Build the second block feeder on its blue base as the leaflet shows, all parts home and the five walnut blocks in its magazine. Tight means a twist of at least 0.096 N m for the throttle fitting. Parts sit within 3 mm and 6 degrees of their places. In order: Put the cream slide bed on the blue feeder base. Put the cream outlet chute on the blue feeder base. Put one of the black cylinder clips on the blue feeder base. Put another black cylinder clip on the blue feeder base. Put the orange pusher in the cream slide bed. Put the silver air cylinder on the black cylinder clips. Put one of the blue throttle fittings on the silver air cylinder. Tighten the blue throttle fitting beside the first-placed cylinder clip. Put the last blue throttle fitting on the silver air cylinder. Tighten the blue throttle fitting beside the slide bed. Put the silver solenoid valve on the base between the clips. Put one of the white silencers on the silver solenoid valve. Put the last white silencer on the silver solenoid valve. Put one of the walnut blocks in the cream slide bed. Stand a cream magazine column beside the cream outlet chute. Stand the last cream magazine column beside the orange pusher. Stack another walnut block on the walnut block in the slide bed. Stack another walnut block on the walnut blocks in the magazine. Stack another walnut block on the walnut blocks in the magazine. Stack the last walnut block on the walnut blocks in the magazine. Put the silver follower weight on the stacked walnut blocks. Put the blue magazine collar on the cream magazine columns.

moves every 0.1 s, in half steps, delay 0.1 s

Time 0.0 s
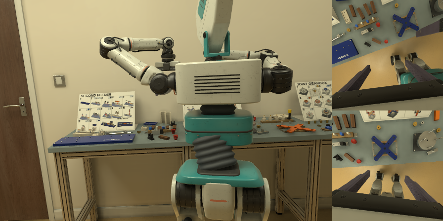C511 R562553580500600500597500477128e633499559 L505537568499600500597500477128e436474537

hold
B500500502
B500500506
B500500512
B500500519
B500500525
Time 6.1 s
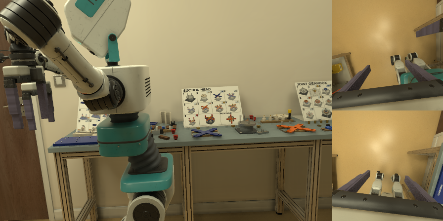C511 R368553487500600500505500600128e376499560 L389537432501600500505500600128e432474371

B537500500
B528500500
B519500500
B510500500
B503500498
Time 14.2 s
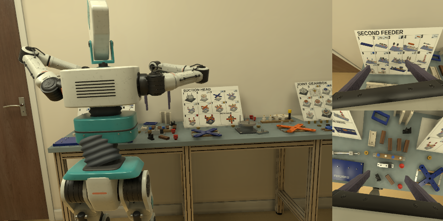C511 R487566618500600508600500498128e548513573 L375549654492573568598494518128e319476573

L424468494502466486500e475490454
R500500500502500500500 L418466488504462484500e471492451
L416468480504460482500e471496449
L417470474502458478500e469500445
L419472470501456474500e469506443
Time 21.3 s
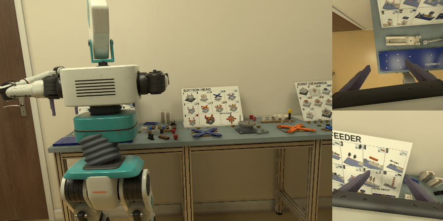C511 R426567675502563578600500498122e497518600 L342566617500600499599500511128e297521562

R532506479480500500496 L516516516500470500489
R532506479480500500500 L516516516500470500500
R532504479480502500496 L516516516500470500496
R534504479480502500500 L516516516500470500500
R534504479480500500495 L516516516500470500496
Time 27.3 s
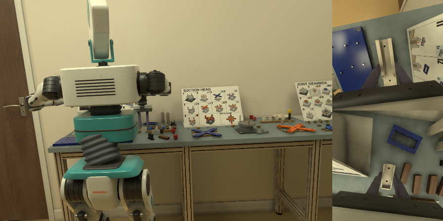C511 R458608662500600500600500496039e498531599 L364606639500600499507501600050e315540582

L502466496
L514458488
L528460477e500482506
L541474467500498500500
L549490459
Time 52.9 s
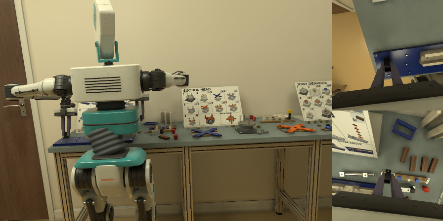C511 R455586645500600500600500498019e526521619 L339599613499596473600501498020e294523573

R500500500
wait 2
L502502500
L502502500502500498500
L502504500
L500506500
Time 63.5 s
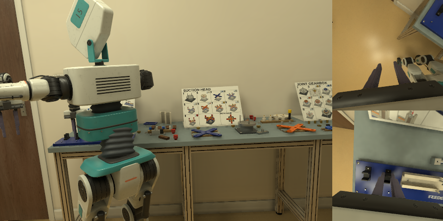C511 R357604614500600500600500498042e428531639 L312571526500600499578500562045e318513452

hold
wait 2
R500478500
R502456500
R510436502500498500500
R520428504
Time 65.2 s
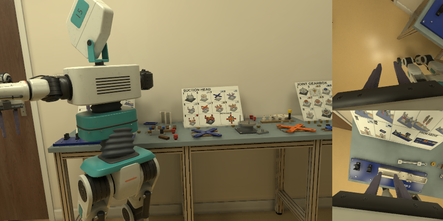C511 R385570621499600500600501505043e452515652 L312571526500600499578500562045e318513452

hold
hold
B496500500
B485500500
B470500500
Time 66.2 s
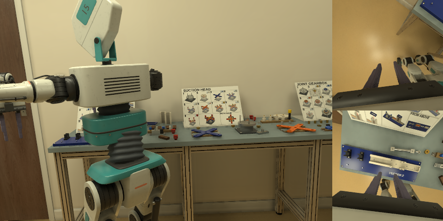C511 R402570600500600500600500505043e470515629 L329571505500600499578500562045e336513429

B471500501
B487500500
B498500504
B501500512
B500500523
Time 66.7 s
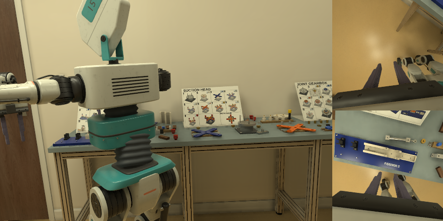C511 R407570592500600500600500506043e473515623 L335571496500600499578500563045e342513421

R500498496 B498500534
L500500498 B496500544
L500500498 B495500552
B495500559
R500498498 B494499565
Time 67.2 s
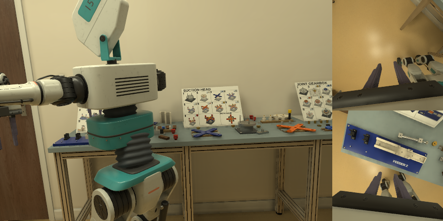C511 R394570581500600500598500522043e452515623 L338571475500600499566500575045e360513401

B494499570
B494500574
L500500498 B494500577
B494500578
R500500500 B494499578
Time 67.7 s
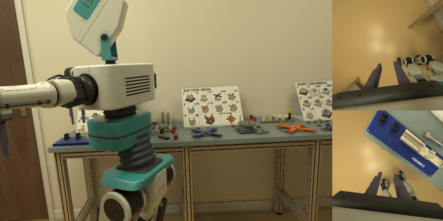C511 R376570559500600500587500548043e420515614 L353571441500600500543500590045e395513375

B494499575
B494500572
B495500567
B495500561
B496500553
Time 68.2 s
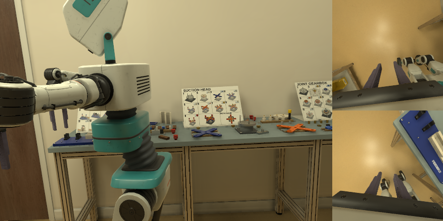C511 R366570532500600500571500571043e393515599 L375571413500600500516500599045e433513361

L500500502 B496500545
B497500536
R500500502 B498500526
B499500516
R500502502 L498500502
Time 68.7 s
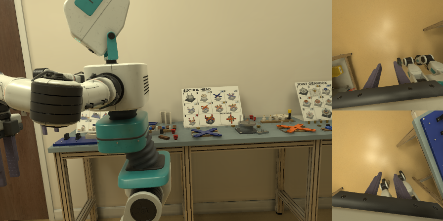C511 R363570518500600500560500580043e382515589 L390571401500600500502500600045e451513359

hold
R500500502
hold
hold
hold
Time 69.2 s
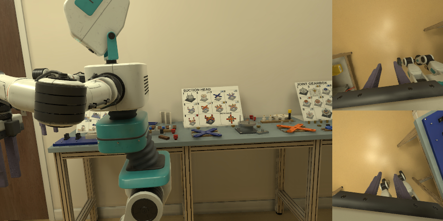C511 R363570518500600500560500580043e382515589 L390571401500600500502500600045e451513359

B498500500
B492500500
B485500500
B477500500
B469500500
B462500500
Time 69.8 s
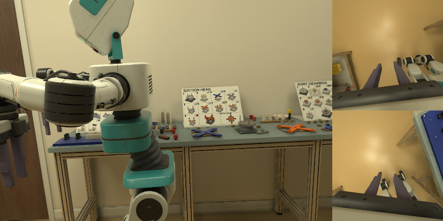C511 R371570518500600500560500580043e392515589 L398571401501600500502500600045e461513358

B456500500
B451500500
B446500500
B441500500
B437500500
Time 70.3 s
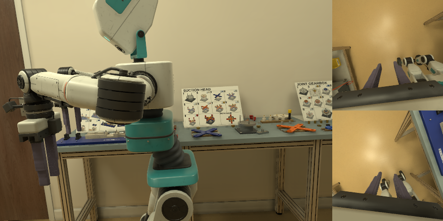C511 R398570517500600500560500580043e421515588 L424571400501600500502500600045e489513358

B434500501
B432500501
B431500500
B431500500
B431500500
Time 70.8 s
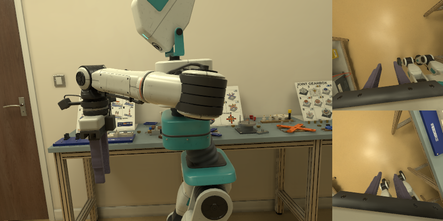C511 R435570516500600500559500580043e458515587 L462571399500600500502500600045e527513357

B432500500
B434500500
B437500500
B441500500
B445500500
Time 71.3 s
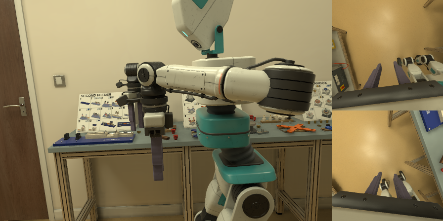C511 R472570515500600500559500580043e494515587 L499571398500600500502500600045e563513356

B450500500
B456500500
B462500500
B469500500
B476500500
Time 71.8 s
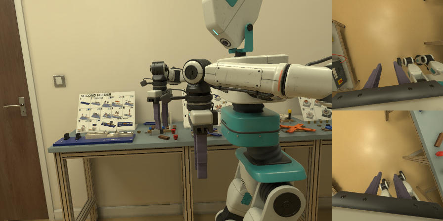C511 R497570515499600500559500580043e518515586 L524571398500600500502500600045e587513355

B483500500
B491500500
B497500499
B500500492
B501500481
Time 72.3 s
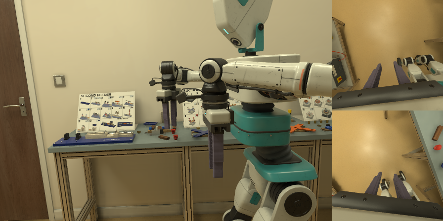C511 R503570515500600500560500580043e523515587 L530571398500600500502500600045e590513355

B500500470
R500500502 L498500502 B499500461
B499500452
B500500444
R500500502 B500500437
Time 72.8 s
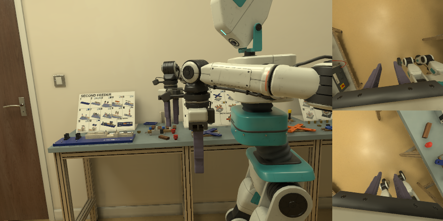C511 R508570529500600500571500571043e540515599 L517571410500600500516500599045e568513359

B500500432
B500500427
L500500502 B500500424
B500500423
B500500423
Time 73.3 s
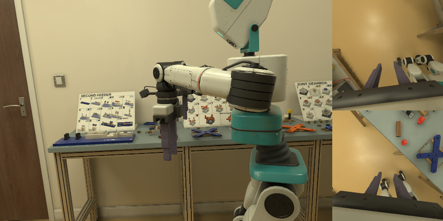C511 R521570554500600500587500549043e572515612 L497571437500600499543500590045e531513375

B500500424
B500500426
B500500431
B500500437
B500500443
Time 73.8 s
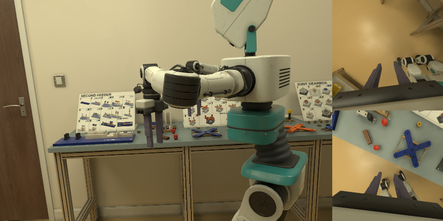C511 R542570575500600500597500522043e606515617 L486571469500600499566500575045e502513399

L500500498 B500500451
B500500460
B500500469
B500500479
R498500498 L500500498 B500500489
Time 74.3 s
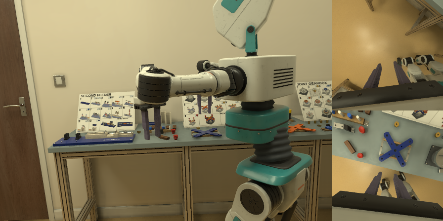C511 R556570584500600500600500507043e624515615 L484571488500600499577500563045e490513415

hold
hold
hold
hold
R518502512500500500516
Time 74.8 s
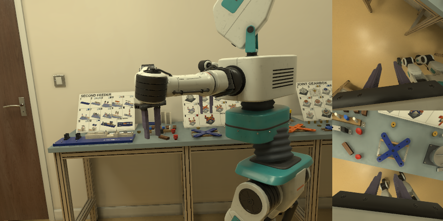C511 R557570584500600500600500505043e624515615 L484571489500600499578500562045e490513415

R537502525
R555504537500502500500
R569506543
R573506547500502500500
R573504549
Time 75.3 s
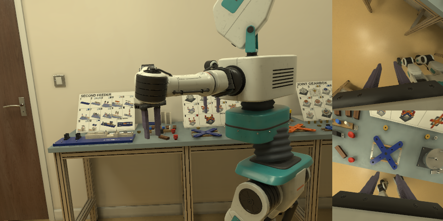C511 R570571593499600500600501505059e643517617 L484571489500600499578500562045e490513415

R573504549500502498500
R573504549
R571504549
R571504547500502500500
R571506549
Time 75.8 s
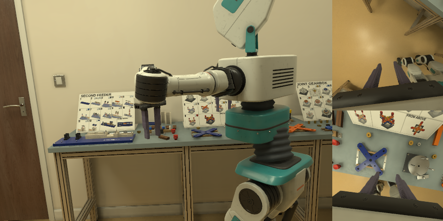C511 R590572606499600500600501503059e666518614 L484571489500600499578500562045e490513415

R573506549500502498500
R573506549
R571506549
R571506549500502500500
R573504549
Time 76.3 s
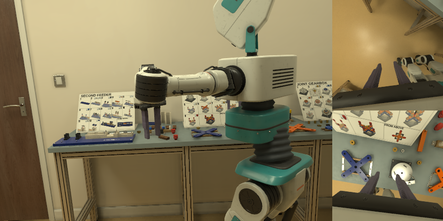C511 R610573619499600500600501502059e685518605 L484571489500600499578500562045e490513415

R573504549502502498500
R571504549502502498500
R571504549500502498500
R571504549500502500500
R573504549
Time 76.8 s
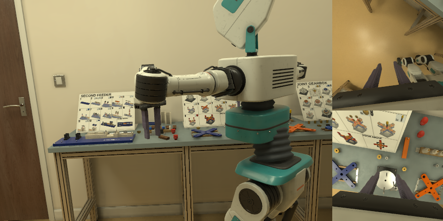C511 R631575633500600500600500500059e697517597 L484571489500600499578500562045e490513415

R573504551502502500500
R571504551
R569504549500502498500
R559504539500502498500
R545504529
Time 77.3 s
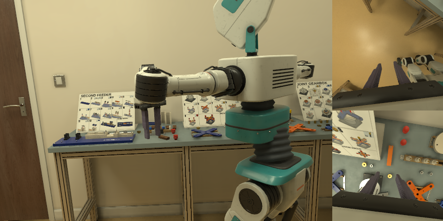C511 R650576646499600499600501498059e701516592 L484571489500600499578500562045e490513415

R528502517
R514500510
R506500506
hold
hold
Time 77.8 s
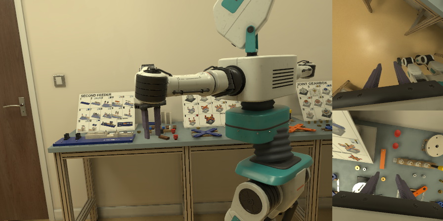C511 R656576650500600500600500498059e702516591 L484571489500600499578500562045e490513415

hold
hold
R498504502500510500540
R496508504500518500540
R494512508500526500540
R494514510500532500540
